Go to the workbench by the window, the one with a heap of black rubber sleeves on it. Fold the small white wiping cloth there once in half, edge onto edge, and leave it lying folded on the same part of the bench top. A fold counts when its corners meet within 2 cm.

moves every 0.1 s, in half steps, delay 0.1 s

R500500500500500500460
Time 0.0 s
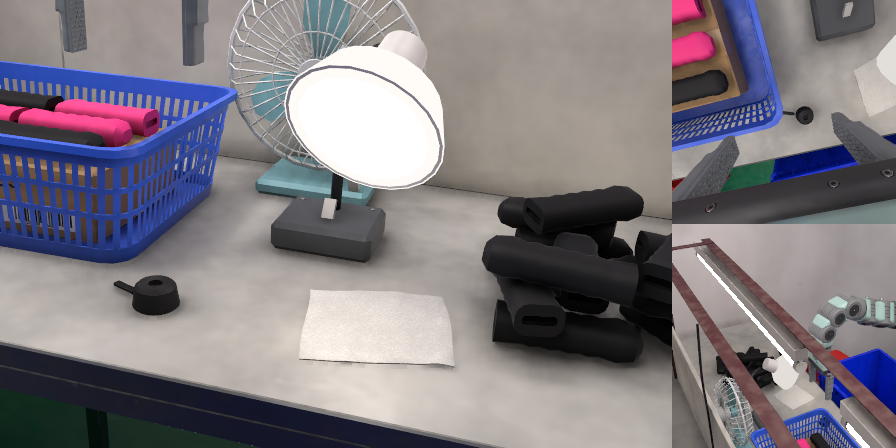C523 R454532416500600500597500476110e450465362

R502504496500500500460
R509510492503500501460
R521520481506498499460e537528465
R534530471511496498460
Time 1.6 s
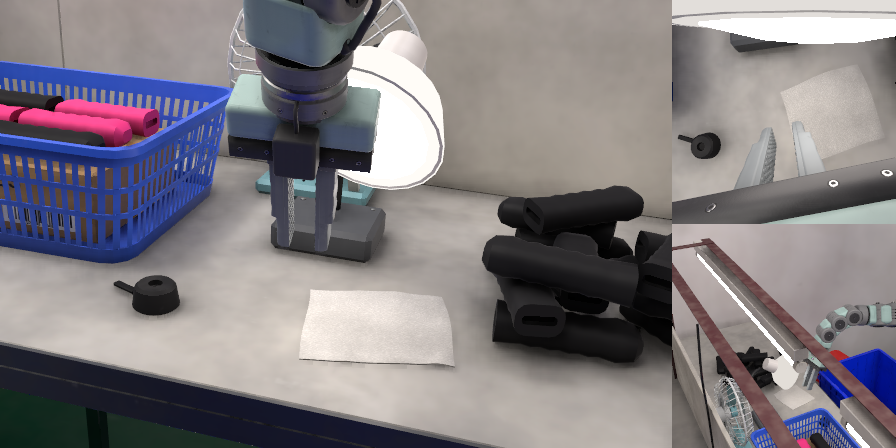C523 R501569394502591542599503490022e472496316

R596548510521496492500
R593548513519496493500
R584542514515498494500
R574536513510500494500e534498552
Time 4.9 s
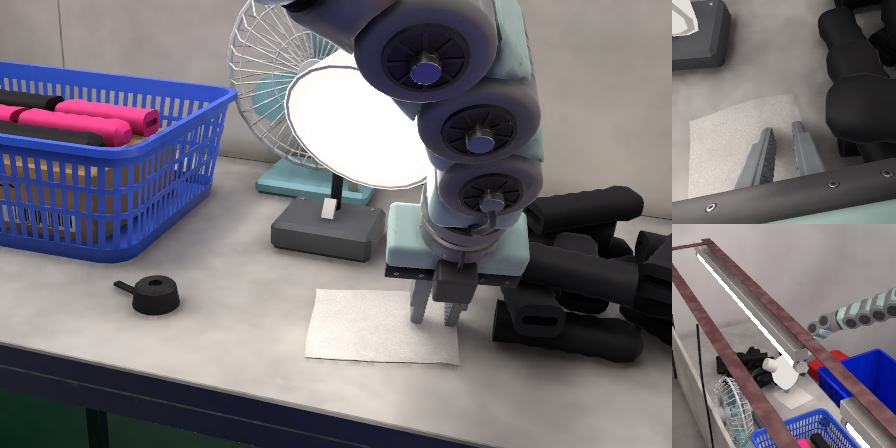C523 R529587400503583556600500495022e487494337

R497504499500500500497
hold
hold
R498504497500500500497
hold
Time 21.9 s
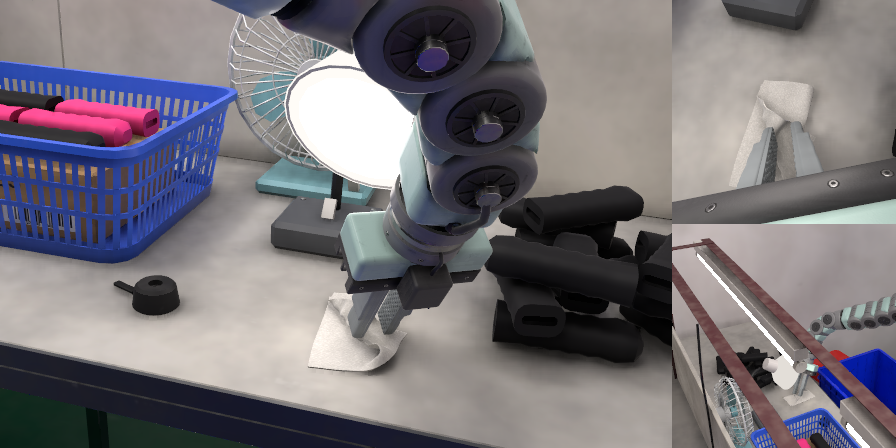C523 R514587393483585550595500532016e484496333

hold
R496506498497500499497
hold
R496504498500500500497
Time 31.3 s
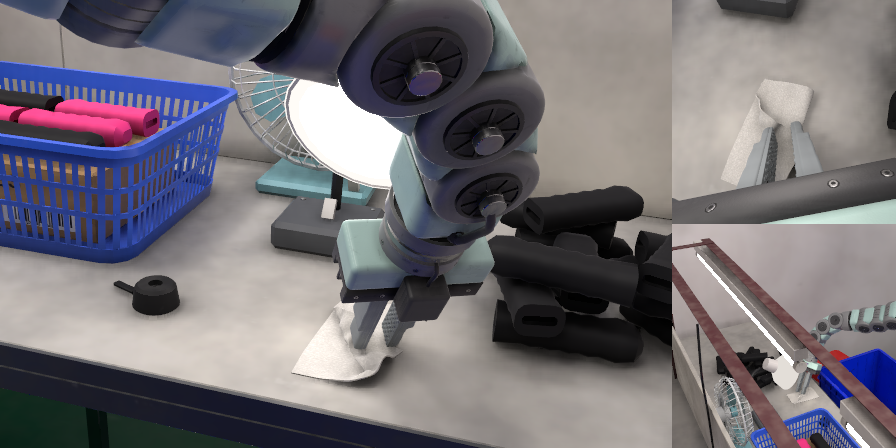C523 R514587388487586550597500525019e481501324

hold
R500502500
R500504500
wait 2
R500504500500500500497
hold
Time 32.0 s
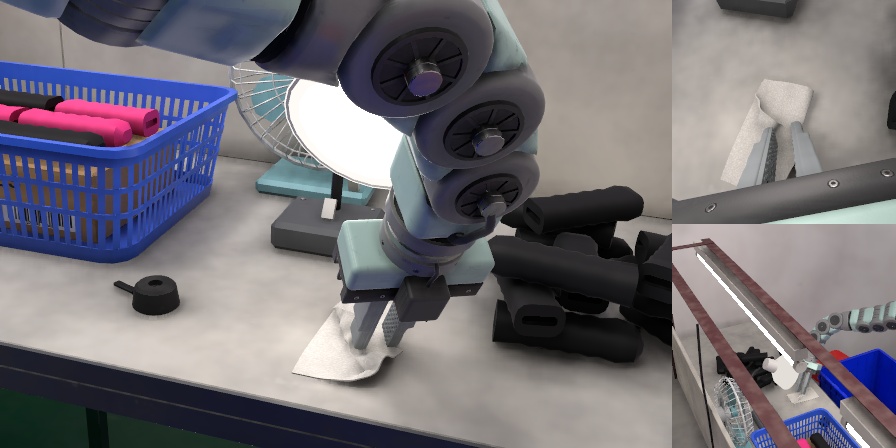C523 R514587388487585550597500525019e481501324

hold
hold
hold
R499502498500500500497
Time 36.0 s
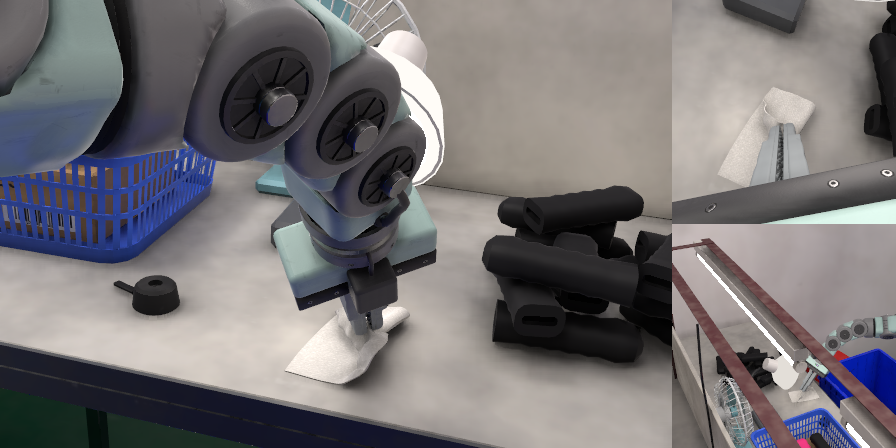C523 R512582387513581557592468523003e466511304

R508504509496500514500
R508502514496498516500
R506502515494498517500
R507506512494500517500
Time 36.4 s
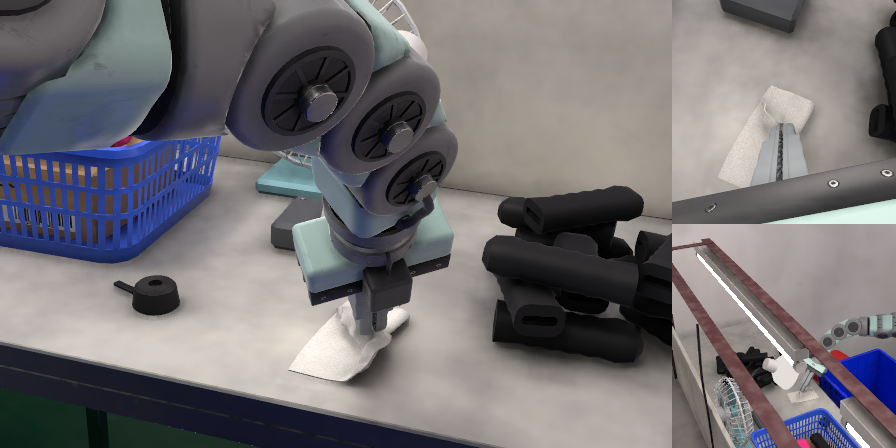C523 R513583389506583556594477524002e470509310

R509506511494500517500
R509506508494500517500
R508506509495500515500
R503506510495498512500
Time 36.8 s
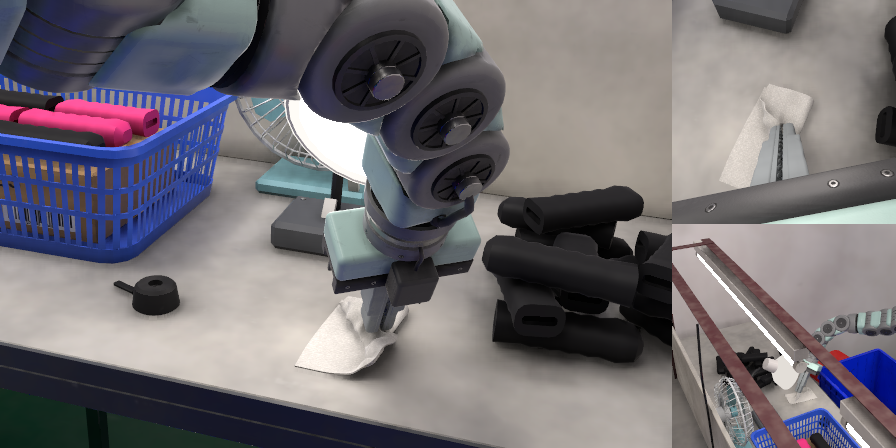C523 R515585391494585553596491525002e477504320

R501508506494500510500
R503506505496500509518
hold
hold
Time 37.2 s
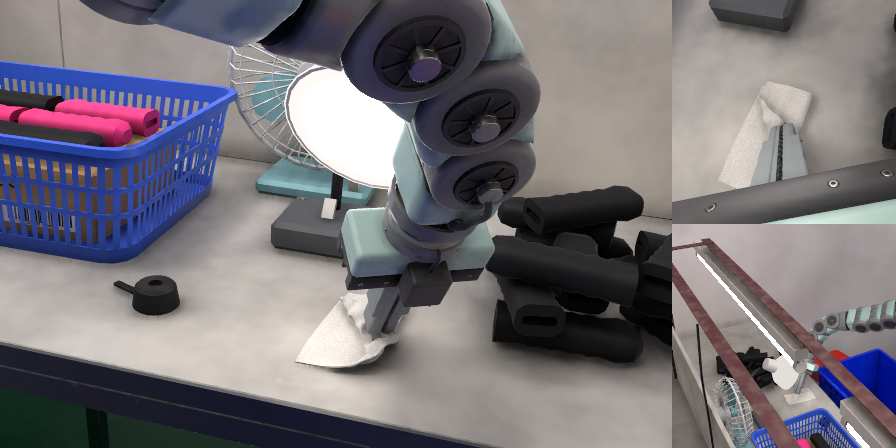C523 R515586393487585551597499526002e483499329

hold
hold
hold
hold
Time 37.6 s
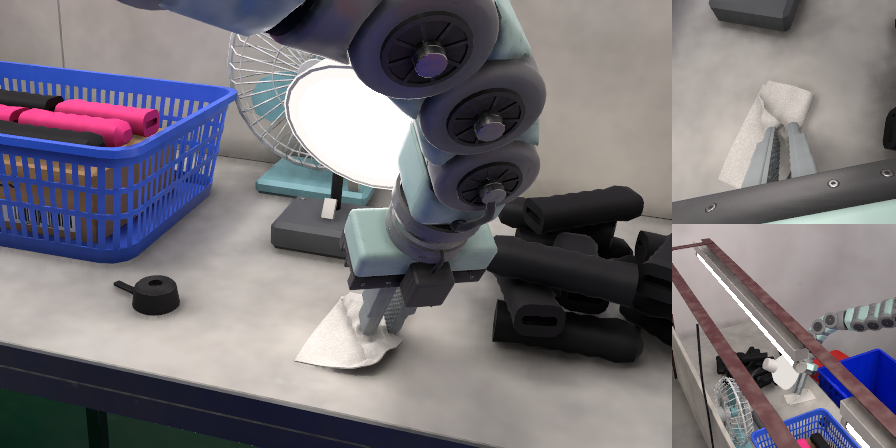C523 R515586393487585551597500526020e483498330

hold
hold
hold
hold
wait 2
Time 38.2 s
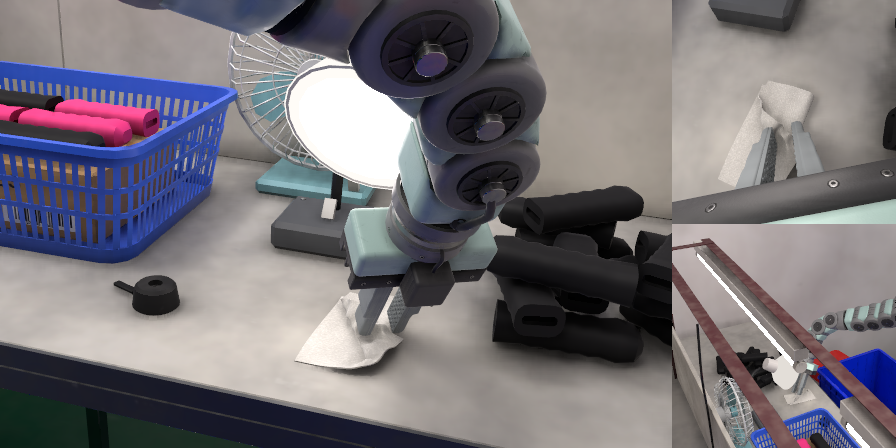C523 R515586393487585551597500526020e483498330

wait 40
R501492497
R500482496
R496474493
R493466492501504497500
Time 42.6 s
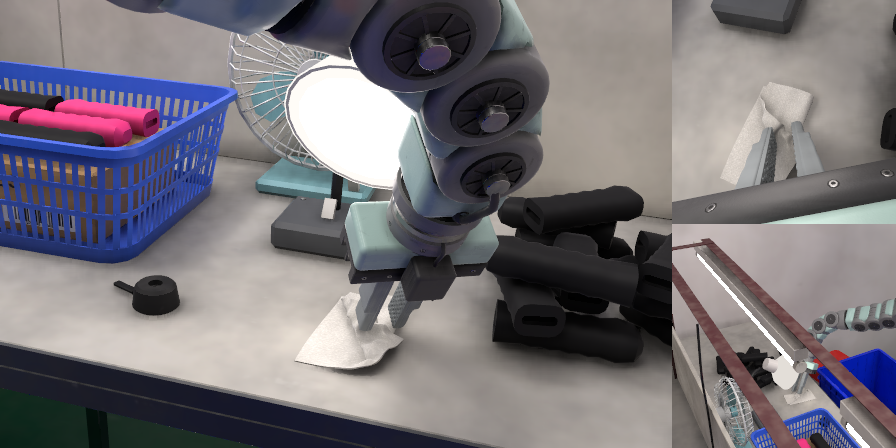C523 R515584393487585551597500526020e482498328

R487466494503510494500
R473474490504514491500
R464474493506518487500
R459468493509520483500e450514413
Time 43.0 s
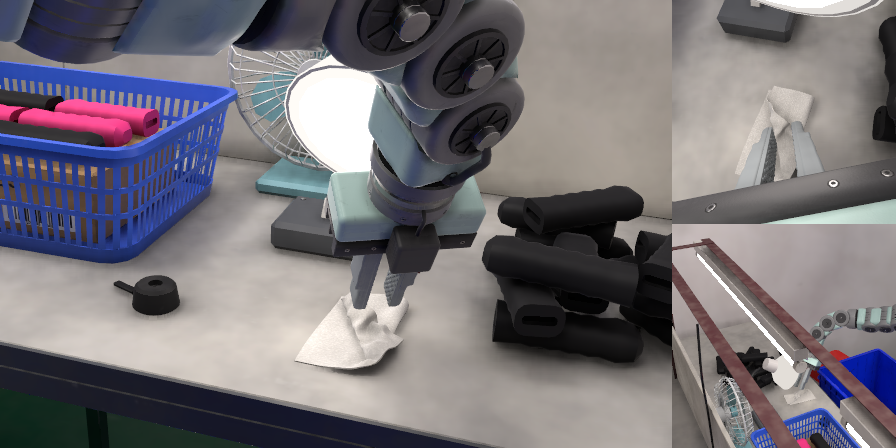C523 R513577391494586552598495519020e477502317

R459470496510520485500e459502425
R463476496509518488500e467500443
R476482498508512493500
R487488501507506496500
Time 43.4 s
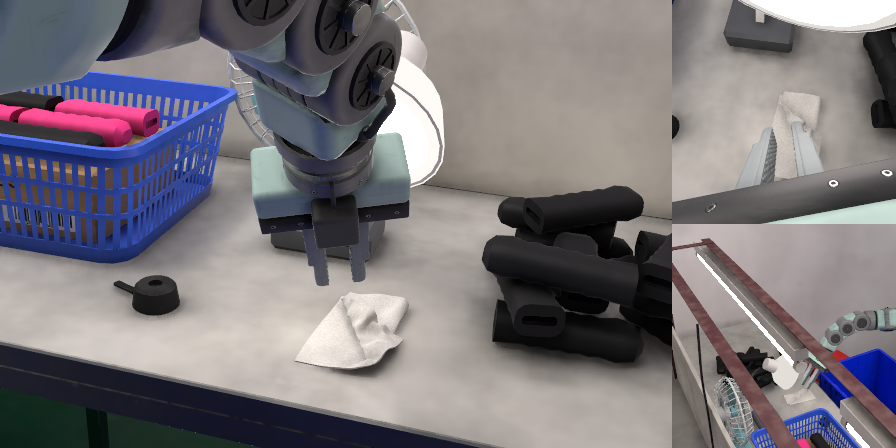C523 R503571390513582555598482504020e467503300

R496494500503504498500
hold
hold
hold
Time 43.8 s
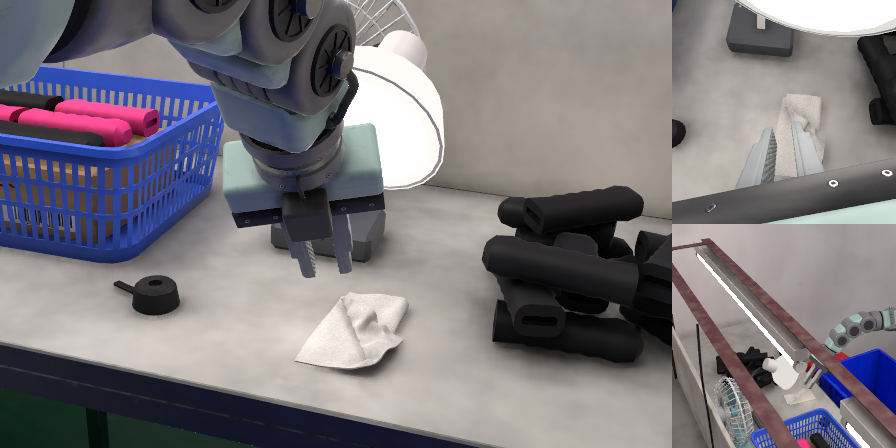C523 R502569389516581556598480501020e466503299

R504502502501502502500
R507504505499506503500
R515508510499512505500
R524512514499516510500
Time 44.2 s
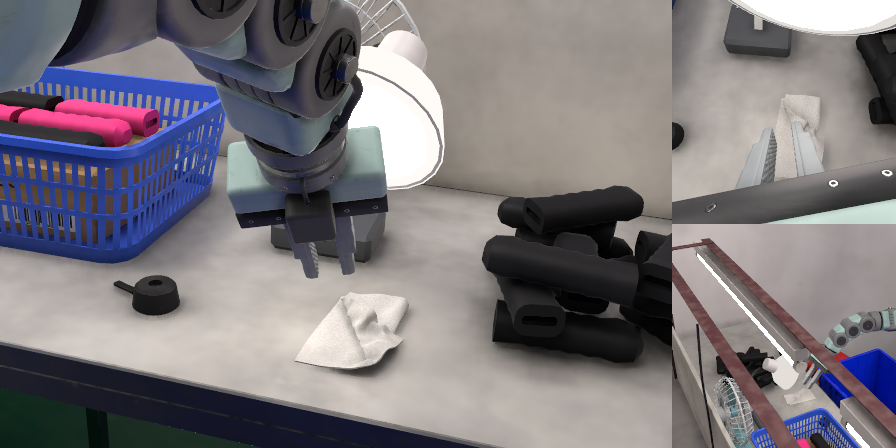C523 R503570390516581556598481499020e466503300

R533514518498522513500
R539516519496528514500
R537516525496528514500
R540518521496528514500
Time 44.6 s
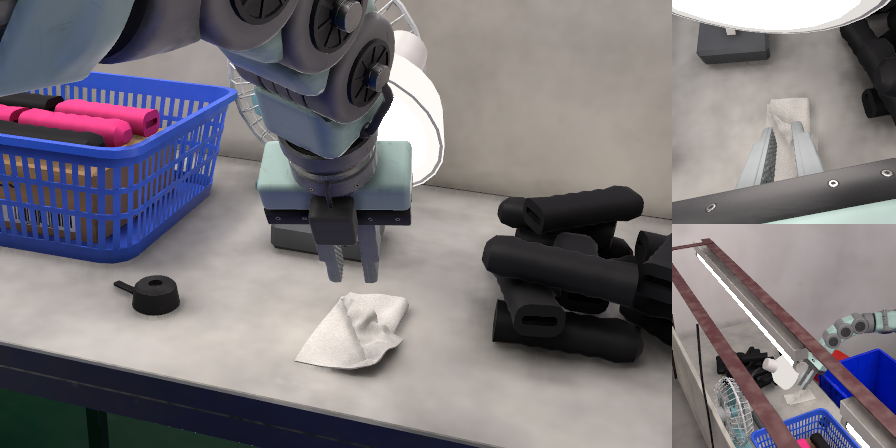C523 R510573394517583553598490484020e468504308

R536516518497528511500
R531518517496524509500
R521526513497516506500
R518532511
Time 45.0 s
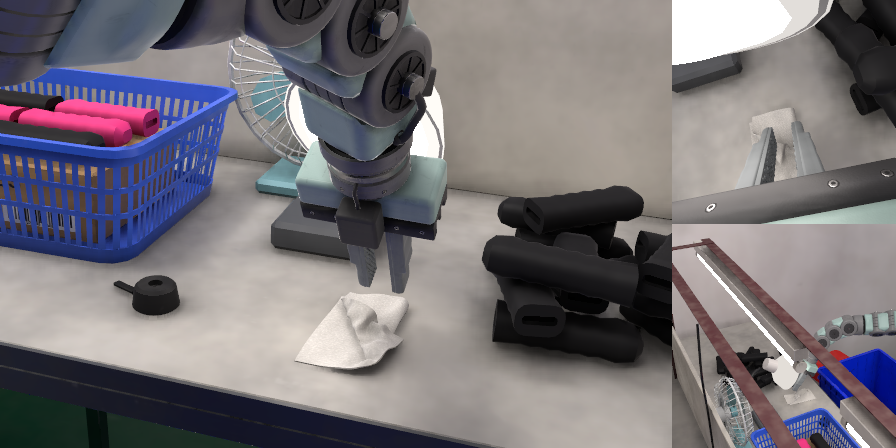C523 R517578398517586547594500465020e470503323

R511532503
R504524500
R504510502
hold
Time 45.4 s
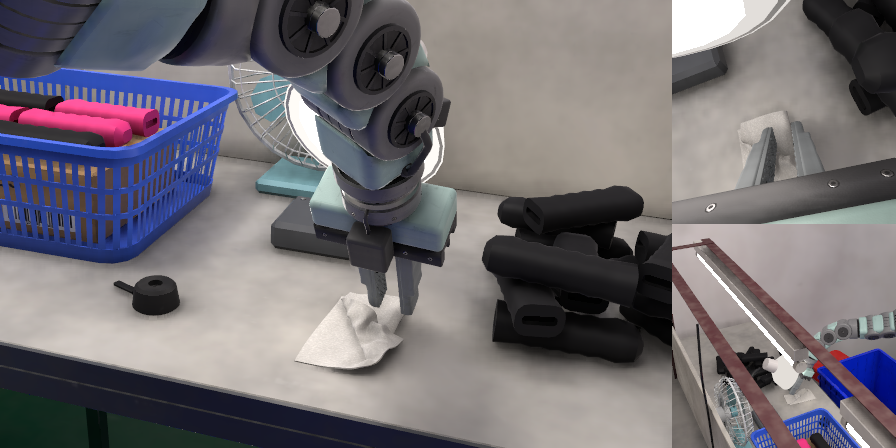C523 R519584399518587547593501463020e469505326

R502500499
hold
hold
R500504500
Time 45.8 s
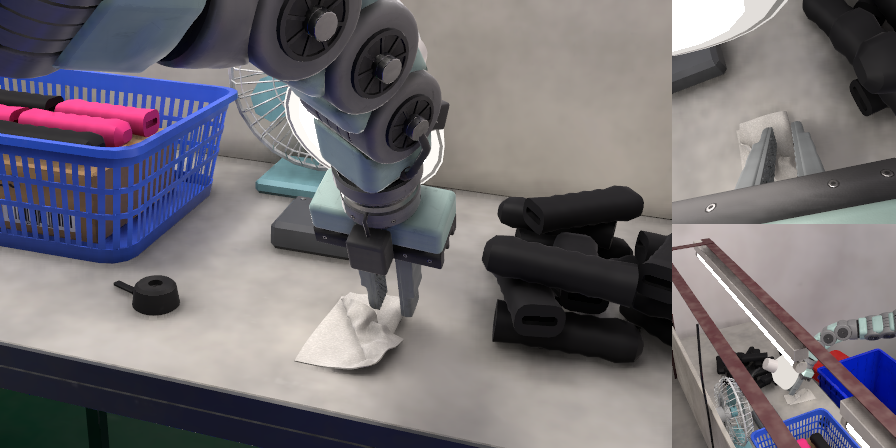C523 R519584399518587546593500463020e469505326

R501510497500502500500
R501512497
R502512499
R500510500
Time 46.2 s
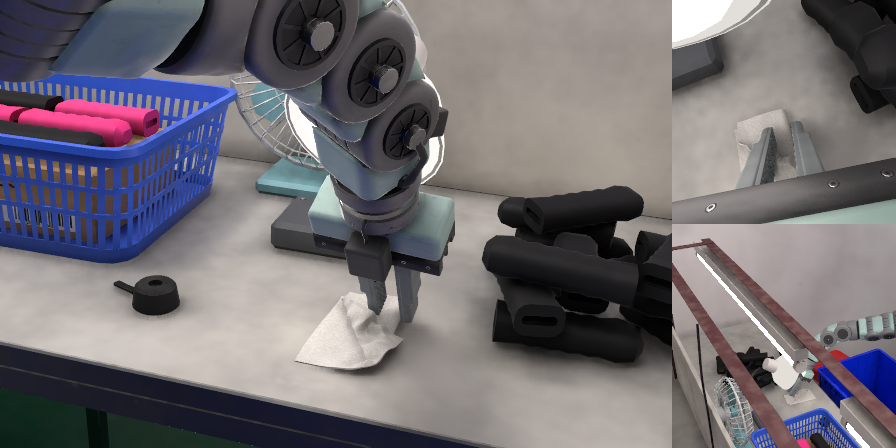C523 R519586399518587546593500462020e469505327

R500510500
R499512498
R500500500
hold
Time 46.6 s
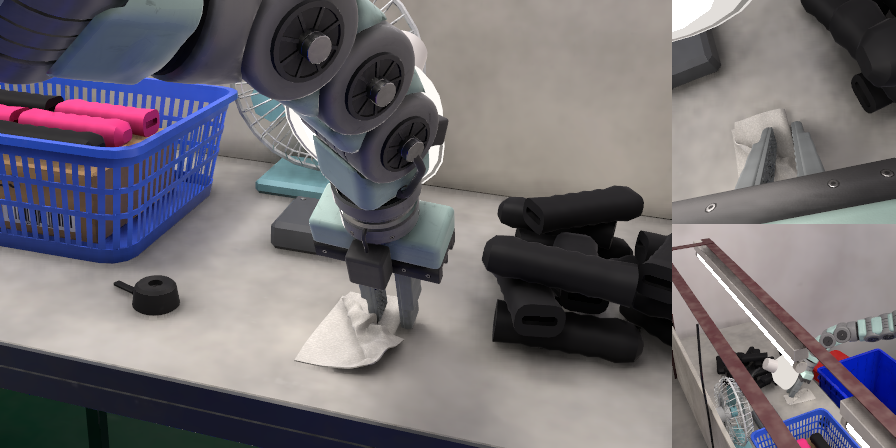C523 R520587399519587547593500462021e469506327

hold
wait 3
R499502498
R499504498
hold
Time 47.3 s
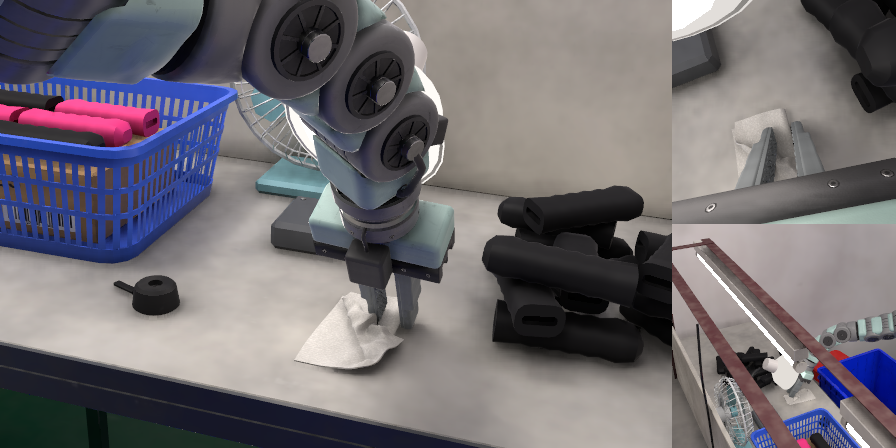C523 R520587399519587546593500462020e469506327

hold
R497504499500500500497
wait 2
R499504498
R499504498500500500497
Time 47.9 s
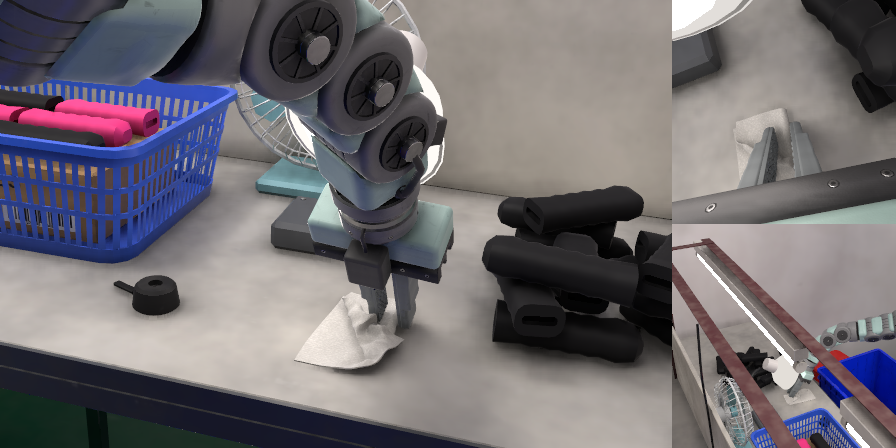C523 R519587399519587547593500462017e469506327

hold
R499506498497500499497
hold
R501504497
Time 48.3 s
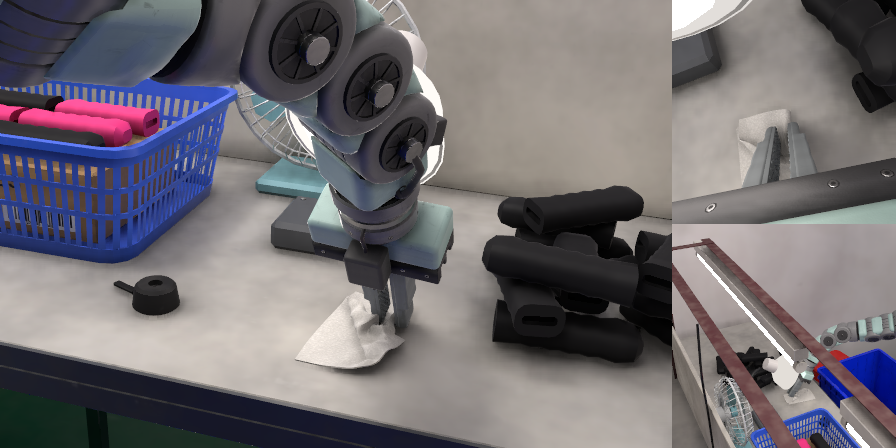C523 R519587399519587546593500462012e468506327

R501504497500500500500
R501504497500500500497
R501504497500500500508
R501504497500500500497
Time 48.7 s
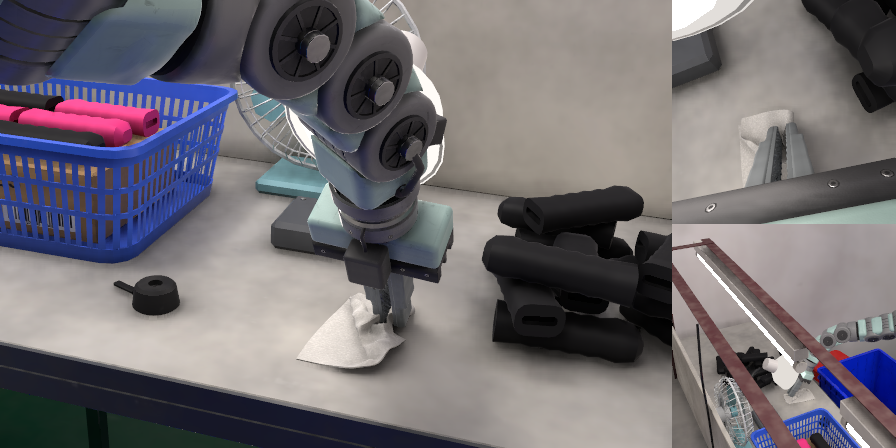C523 R519587399519587546593500463008e469506327

hold
hold
R499504498498500501497
hold
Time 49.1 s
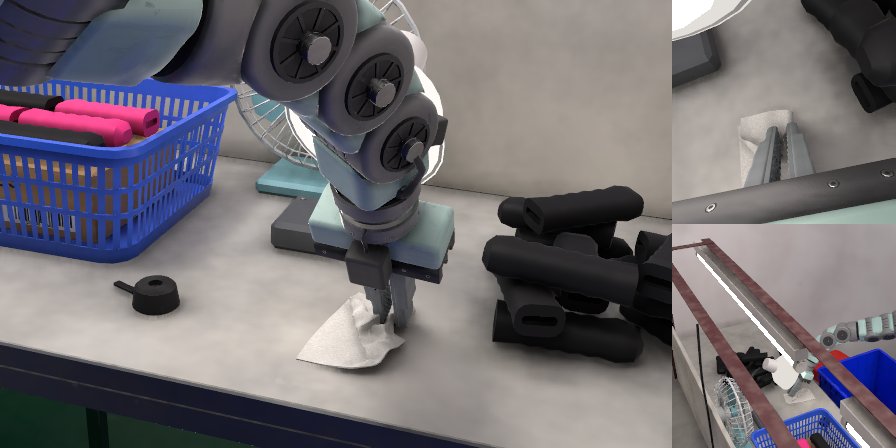C523 R519587399519587547593500462007e469506327

R499504498499500498497
hold
R499504498500500500500
R499504498500500500497
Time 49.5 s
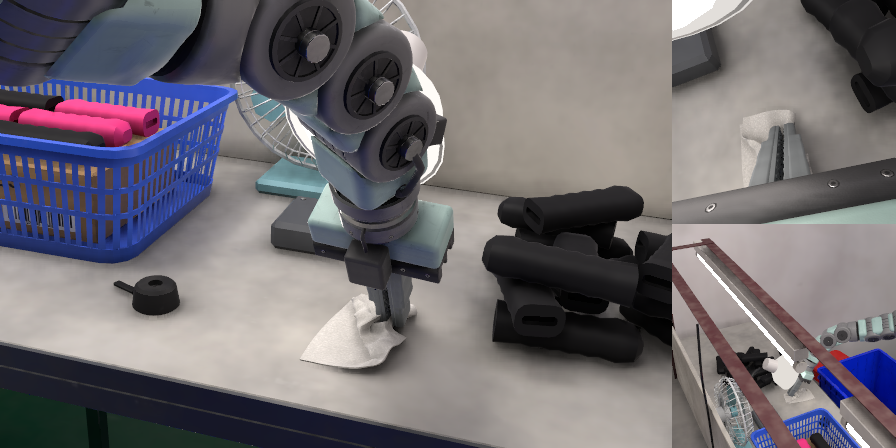C523 R520587399519587546593500462004e468506327

hold
hold
hold
hold
R499504498498500501508
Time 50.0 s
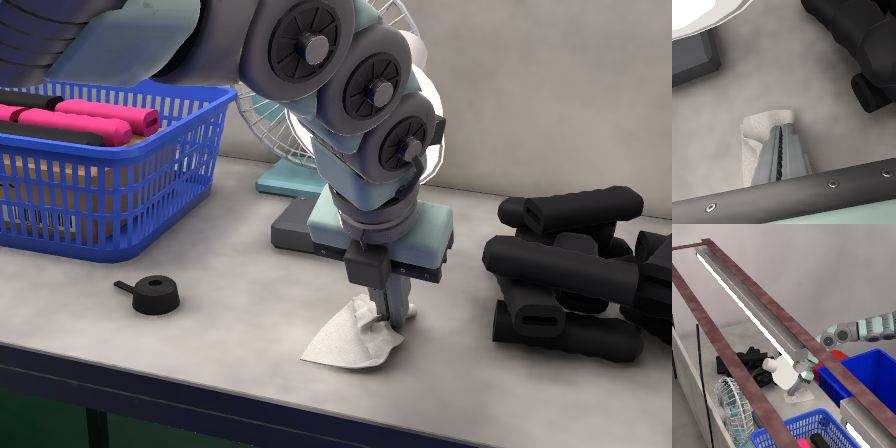C523 R520587399519586546593500462002e468506327

hold
hold
R497500499498500497500
R496496500498500492500
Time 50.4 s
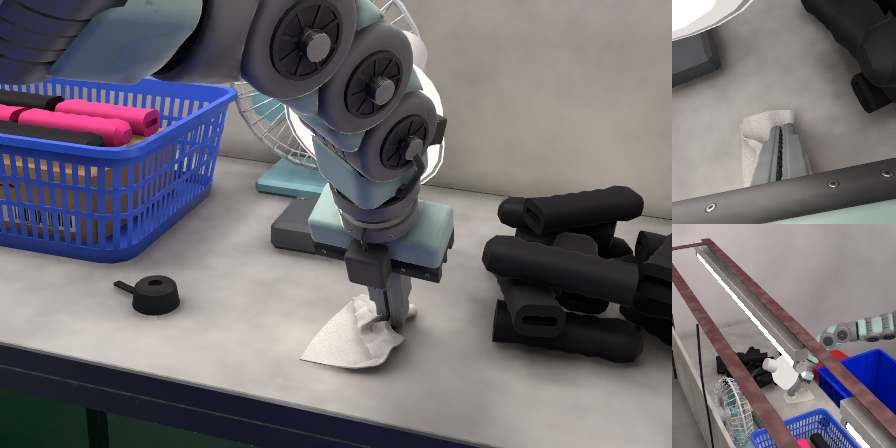C523 R520587399519587546593499462002e468506327

R493490500496500486500
R491482501495500480500
R486478504493498476500
R487474505492498474500
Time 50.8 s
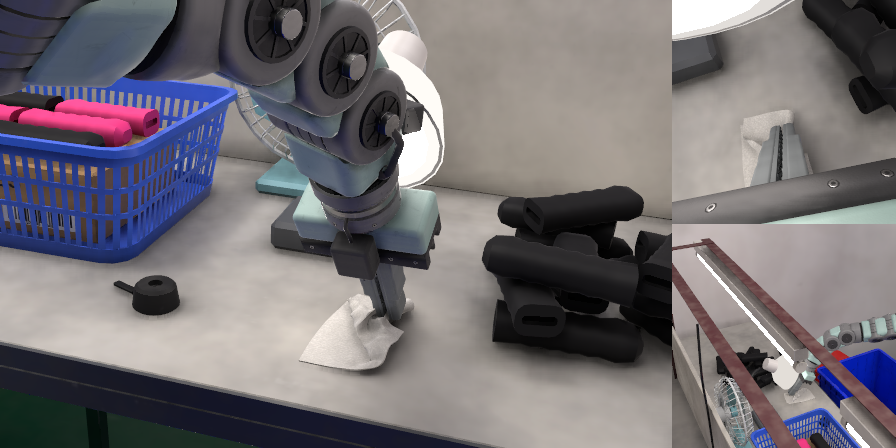C523 R518585399527586543592489463002e465506325

R485476506494498473500
R482480506494498473500
R478486506491500473500
R472486507489500469500
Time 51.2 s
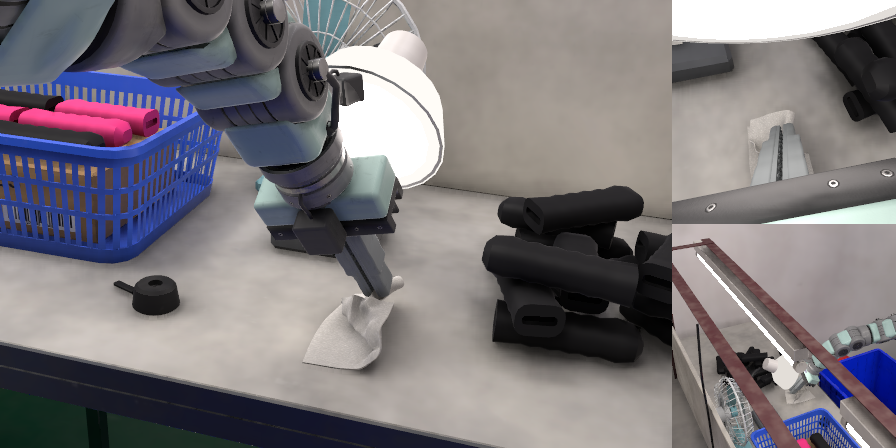C523 R515580400543581539589470465002e460507322

R468488509490498467500
R467492510490498467500
R466492508489500465500
R465490511489500465500
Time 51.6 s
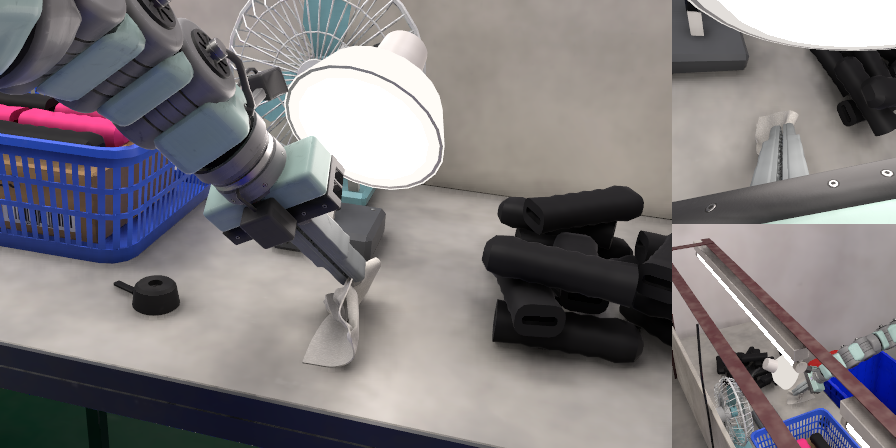C523 R507577402563570534578445470002e448512325

R467492510489498469500
R470492508492500474500
R479492508493500481500
R488496503496500489500
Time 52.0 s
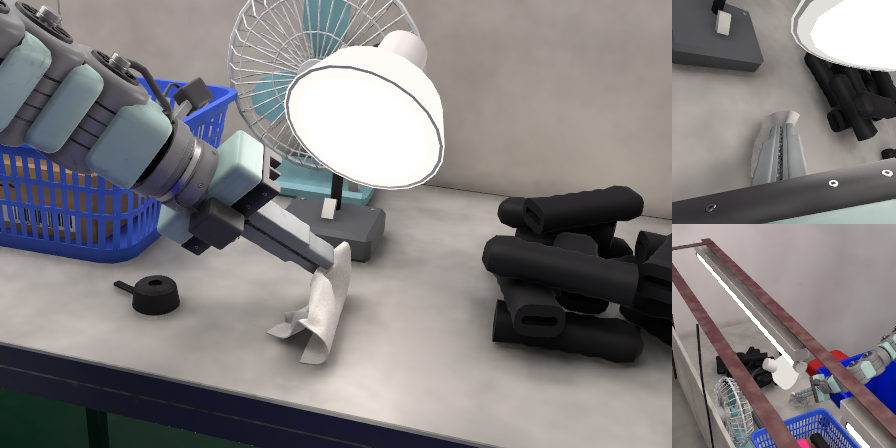C523 R501575403575558531566429474002e440515328

R496500500497500495500
hold
hold
hold
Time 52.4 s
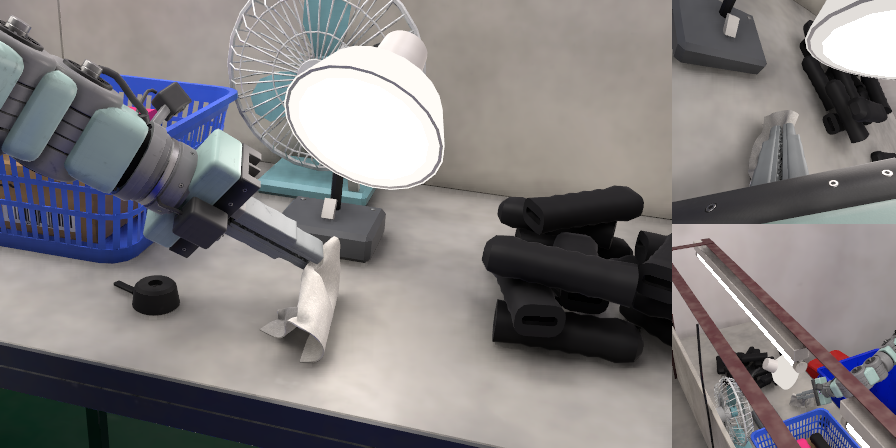C523 R499575404578555530562425476002e437516330

hold
R504500500502502503500
R510502497502502508500
R516502495504500514500
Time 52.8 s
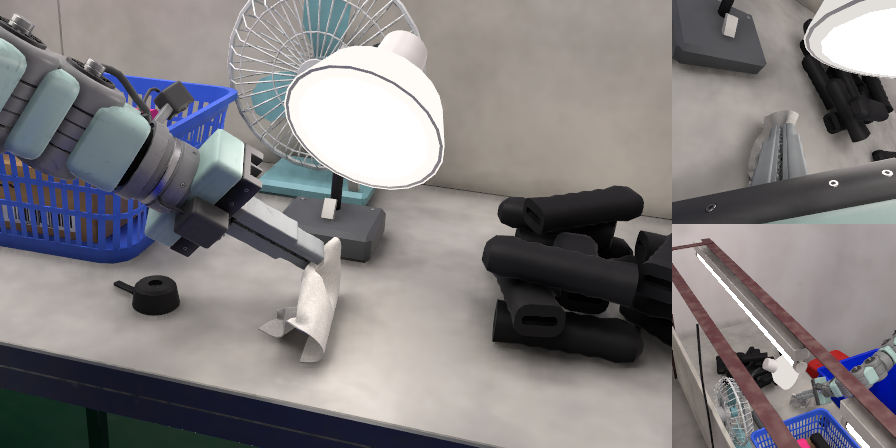C523 R500575404577556529563426475002e438516330

R519504493506500518500
R524504493508500521500
R523504496509500523500
R524502498509500523500
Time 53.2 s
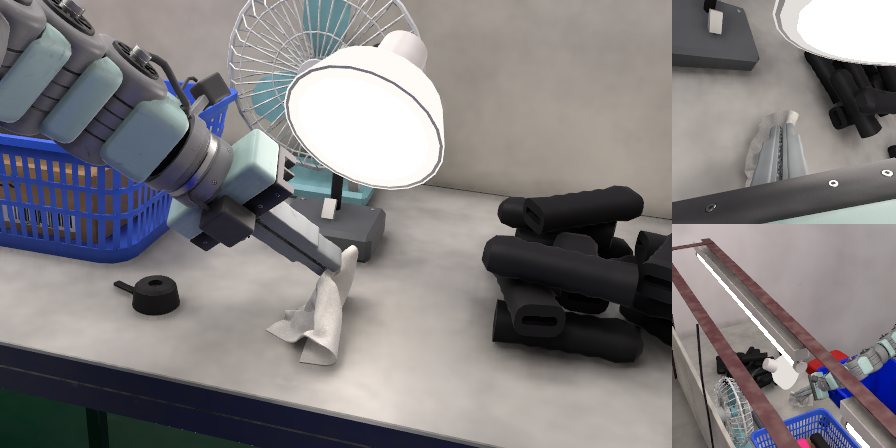C523 R504576402570565531572437472002e444514327

R523502496509500523500
R524504493507502524500
R524504493508502526500
R523504496509500523500
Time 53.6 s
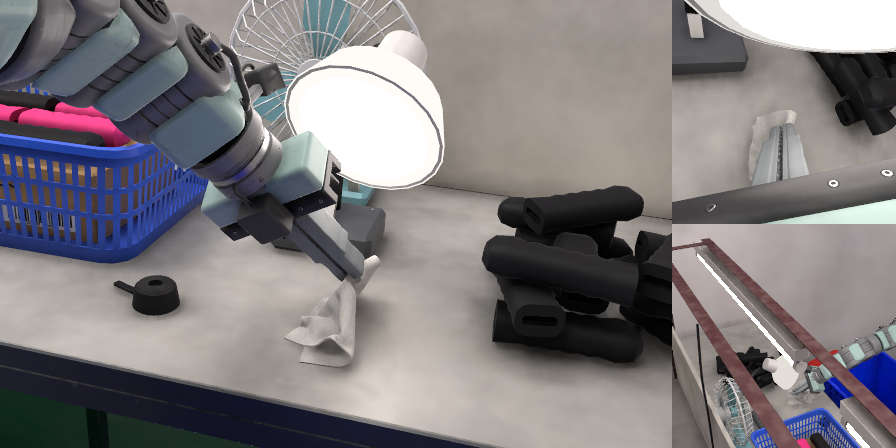C523 R510577402556575535582454467002e453509324

R521508492509500523500
R519510493508500521500
R520510495507500519500
R520514495505500520500
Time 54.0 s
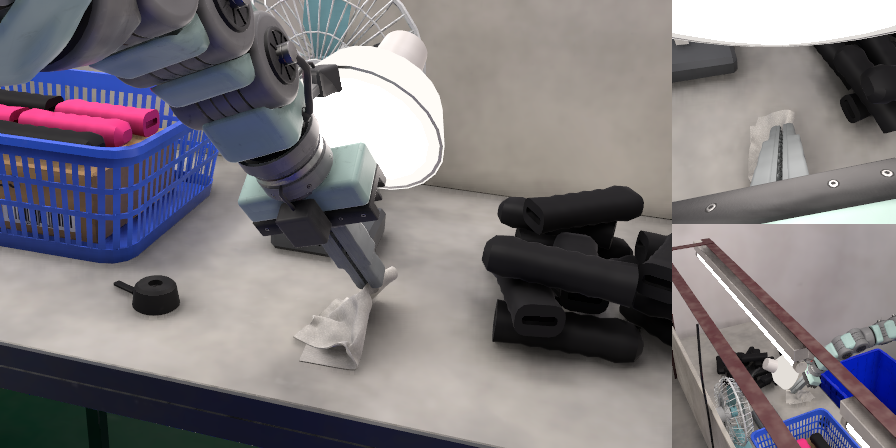C523 R515579400544581539588469465002e460507322

R519516493505502520500
R518518494504502519500
R516520495504500519500
R518518494506500518500
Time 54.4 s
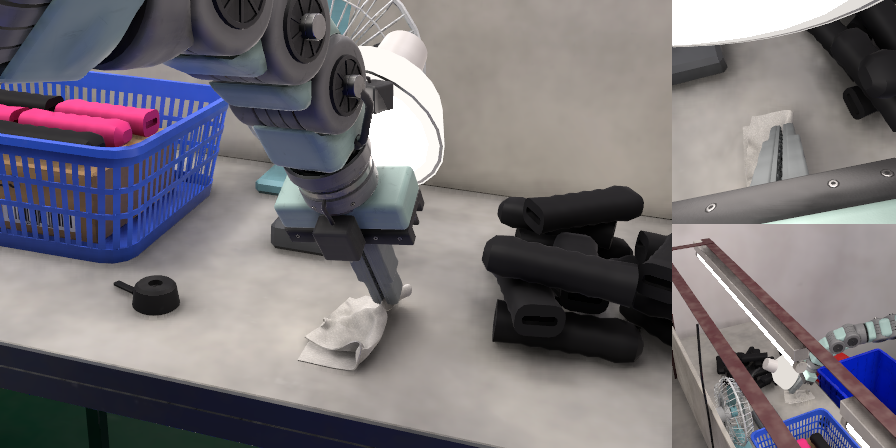C523 R519583399532585542592484463002e464506324

R515518494506500518500
R511516496504502514500
R509508499502500511500
R502506499
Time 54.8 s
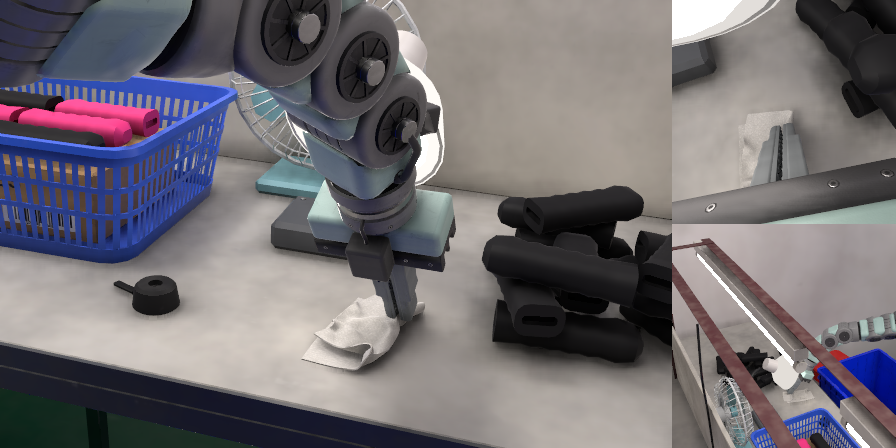C523 R521586399524586544593494463002e467506326

hold
hold
hold
R500500500501500502518
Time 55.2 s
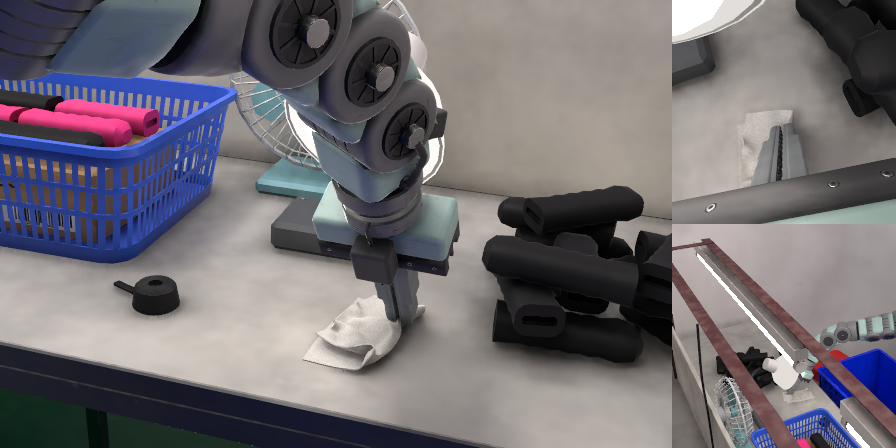C523 R522586399522587544593495463002e468505328

R498498501502500503500
hold
R500498500
R501492497
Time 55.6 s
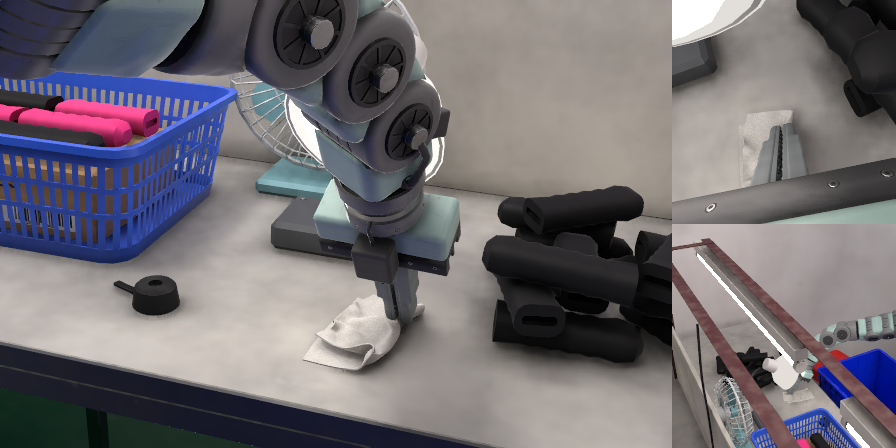C523 R521586399521587545593497463005e469505327

R500482496501500502513
R493470492
R482460489503496501500
R456460488501490495500
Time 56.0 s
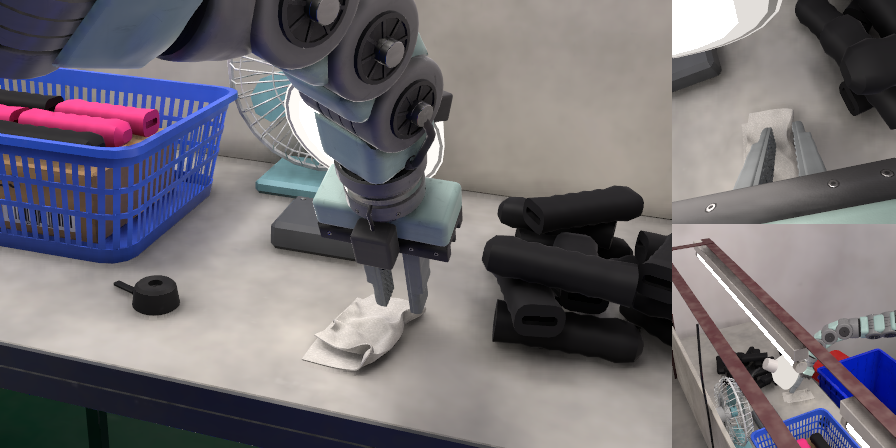C523 R520581398521587546593497463022e469504324

R436470481497486488500
R428476486498484485500e478496441
R438480489499486487500
R457486493500488493500
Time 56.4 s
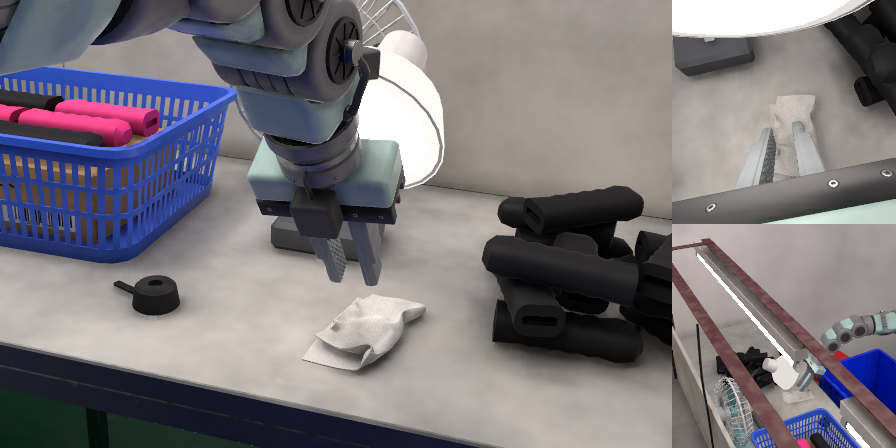C523 R506573394525585546595487473022e465503309

R472490500502492496500
R488498500
R496498500500498500500
hold
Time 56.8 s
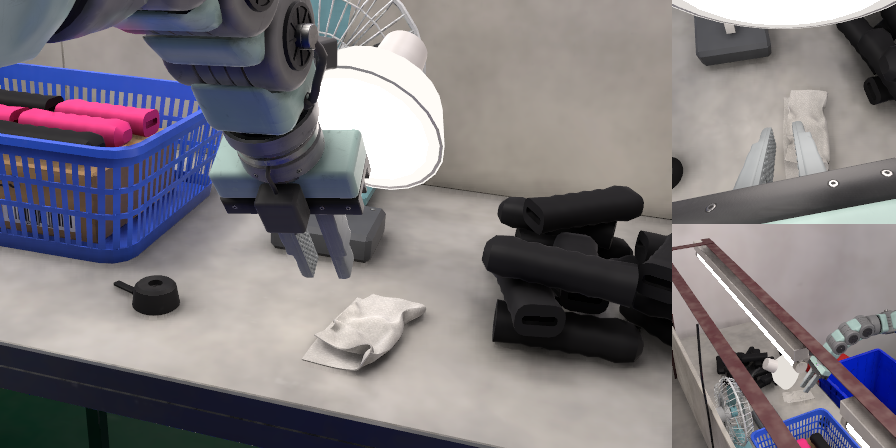C523 R503572393525584548596485476022e464503307

hold
R500504500501502502500
R502508496500504504500
R508512493501508509500
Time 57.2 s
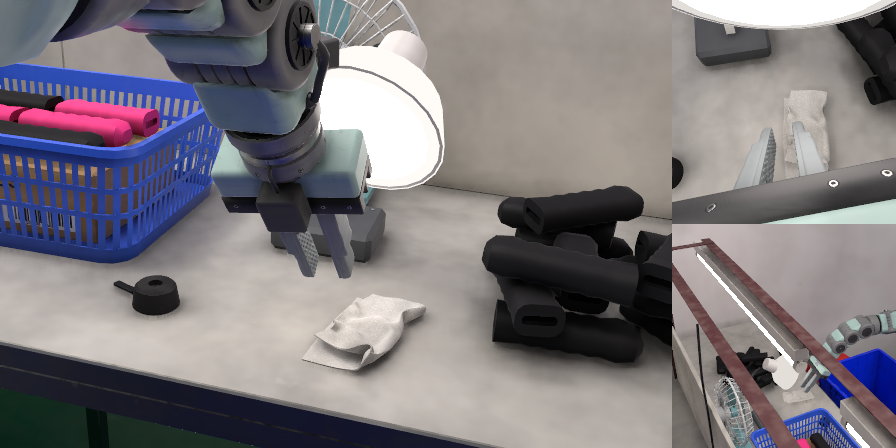C523 R503573393525584548596486475022e464503307

R514518488501512513500
R516524484498516517500
R516528484498516517500
R513530490500512512500
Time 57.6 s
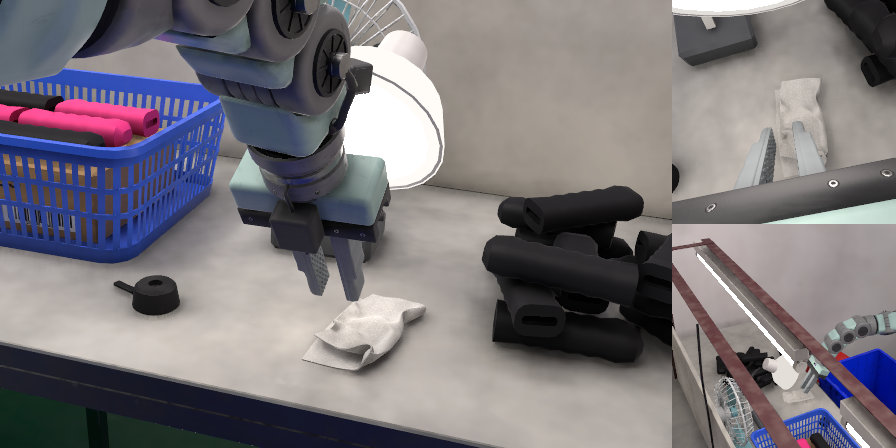C523 R506578390519587545594497465022e466505309

R508532493500508507500
R504528495
R503520498
hold
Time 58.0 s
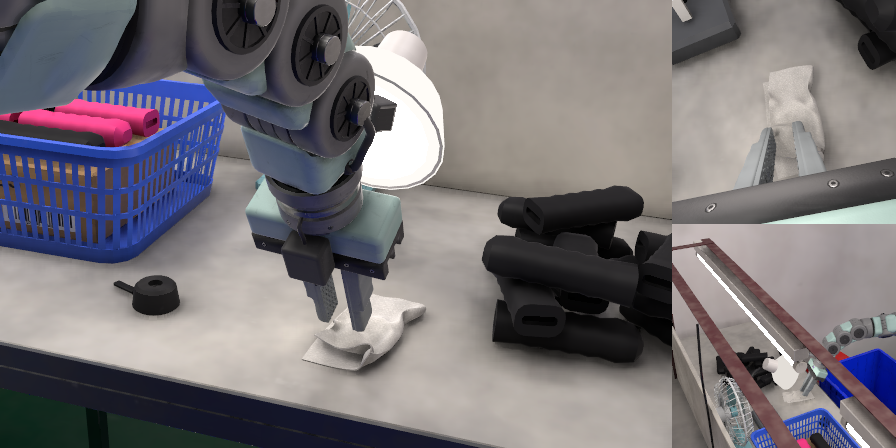C523 R507583390518588544592500462022e465507311

R499504498500500500500
hold
hold
hold
R502504499
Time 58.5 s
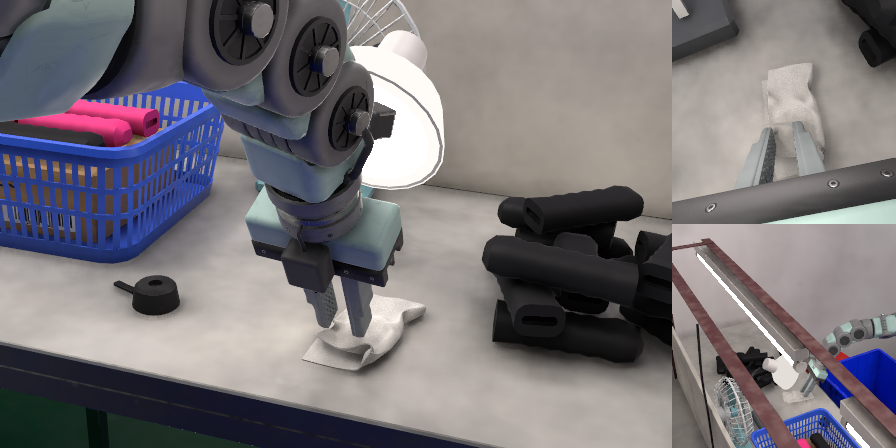C523 R507584389518588544592500462022e465507311

R504510500
R502512499
R499512498
R499512498
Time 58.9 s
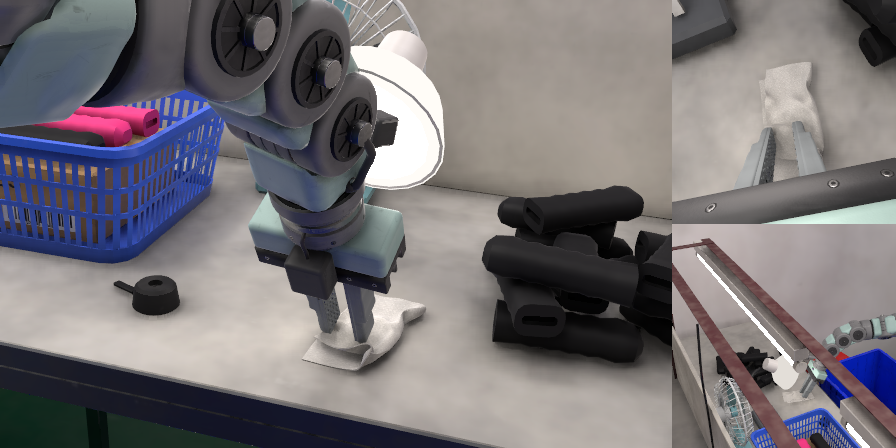C523 R508586389518588545592500462022e465508311

R500512500
R500512500
R499500498
hold
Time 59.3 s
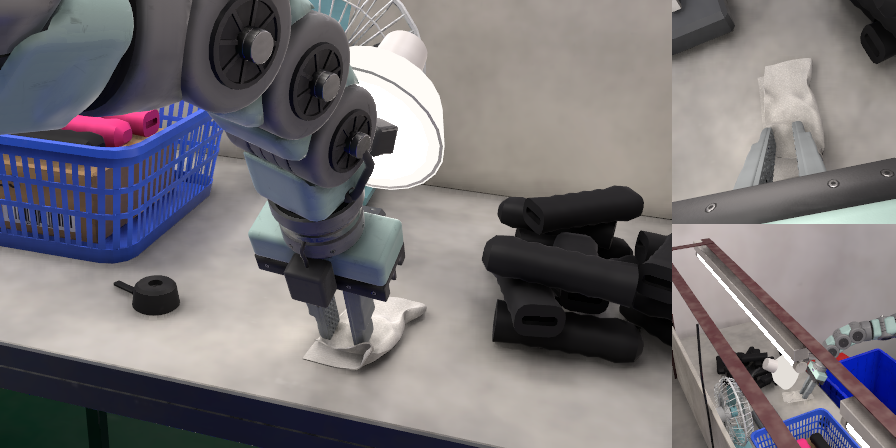C523 R508587389518588545592501462022e465509312

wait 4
R500502500
R500504500
hold
hold
R500504500499500498497
hold
